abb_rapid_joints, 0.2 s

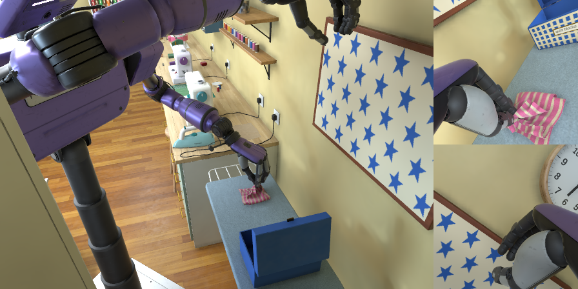R joints 113 -21 -85 52 65 -43 47, 790 508 1717, 37 37 -85, 60 60 53, 31, tips 26 54 218, 37 110 219, 7 110 219, -22 111 213, -48 114 191. L joints -37 40 11 115 28 -30 19, 500 606 930, 21 -6 -98, -98 -5 -21, 0, tips 24 -78 215, 39 -92 221, 7 -88 220, -22 -88 213, -48 -92 191. Torso joints 788. Camera 1003 -496 1944, -47 70 -54, 85 52 -6
T_ROB_R: MoveAbsJ [113.2,-20.9,-85.3,52.4,64.7,-43.3,47.3], vmax, fine, tool0;
T_ROB_R: g_MoveTo 30.7;
T_ROB_R: Set_thumb [26.1,53.5,217.5];
T_ROB_R: Set_index [36.6,110.3,219.3];
T_ROB_R: Set_middle [6.8,110.5,219.5];
T_ROB_R: Set_ring [-21.8,110.8,213.1];
T_ROB_R: Set_little [-48.2,114.5,191.4];
T_ROB_L: MoveAbsJ [-36.6,40.1,11.2,115.2,28.3,-30.4,19.0], vmax, fine, tool0;
T_ROB_L: g_MoveTo 0.0;
T_ROB_L: Set_thumb [23.8,-78.4,215.4];
T_ROB_L: Set_index [38.7,-91.5,220.9];
T_ROB_L: Set_middle [6.9,-88.5,219.6];
T_ROB_L: Set_ring [-22.2,-88.4,212.7];
T_ROB_L: Set_little [-48.5,-91.6,191.0];
Set_torso [787.9];

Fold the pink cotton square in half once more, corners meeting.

T_ROB_R: MoveAbsJ [113.3,-20.9,-85.3,52.3,64.7,-43.3,47.3], vmax, fine, tool0;
T_ROB_R: g_MoveTo 31.0;
T_ROB_R: Set_thumb [26.1,53.3,217.5];
T_ROB_R: Set_middle [6.7,111.2,219.1];
T_ROB_R: Set_ring [-21.9,110.4,212.8];
T_ROB_R: Set_little [-48.2,113.9,191.4];
T_ROB_L: MoveAbsJ [-36.6,40.3,11.2,115.1,28.6,-30.3,19.1], vmax, fine, tool0;
T_ROB_L: Set_thumb [30.6,-106.3,203.4];
T_ROB_L: Set_index [34.9,-68.7,211.7];
T_ROB_L: Set_middle [7.8,-77.6,215.0];
T_ROB_L: Set_ring [-22.2,-88.6,212.8];
T_ROB_L: Set_little [-48.5,-92.5,191.0];
